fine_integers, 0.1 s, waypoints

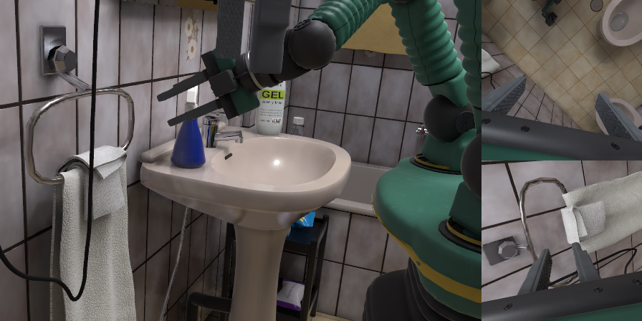R 571 114 1004, 87 -9 -49, -48 5 -87, 34. L 378 467 1131, 0 0 -100, -47 88 0, 110. Base. Camera 286 907 1157, 19 -94 -27, -97 -22 8
57140,11392,100359,-15035,16661,-9765,3391,37843,46686,113106,-7608,30469,-43,11000,0,0,0

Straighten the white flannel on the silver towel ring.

57141,11382,100360,-15025,16634,-9762,3391,37822,46694,113101,-7608,30466,-35,11000,2,54,2
